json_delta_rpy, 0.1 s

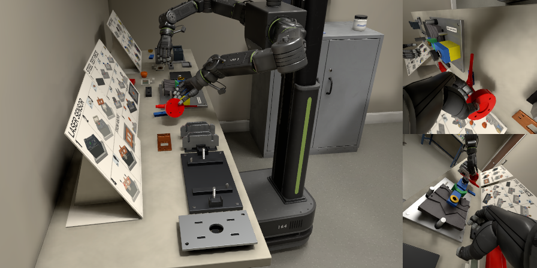R 474 -224 122, -1 1 -100, 33 94 0, 48, tips 12 9 104, 18 70 105, 3 70 105, -10 71 102, -23 72 92. L 497 226 93, 80 26 -54, -4 92 38, 11, tips 14 -27 104, 17 -51 106, 2 -50 105, -10 -48 101, -23 -47 92. Base. Camera 705 1520 644, -19 -86 -47, -98 22 0

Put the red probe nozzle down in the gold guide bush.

{"right": {"grip": 0.61}, "left": {"grip": 0.00}}
